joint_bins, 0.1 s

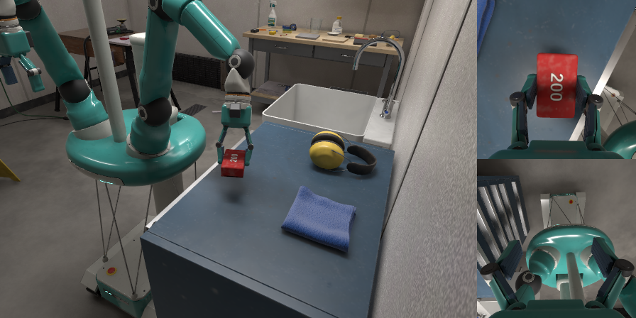R joints -51 30 69 -13 97 51, 365 66 228, 0 0 -100, 0 -100 0, 96. L joints 78 -12 113 24 48 -72, 203 573 83, 39 15 -91, 37 -93 0, 54. Torso joints 537. Camera 776 876 491, -76 -38 -53, -46 89 2

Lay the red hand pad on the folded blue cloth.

128 128 128 128 128 128 255 125 132 120 120 125 151 112 128
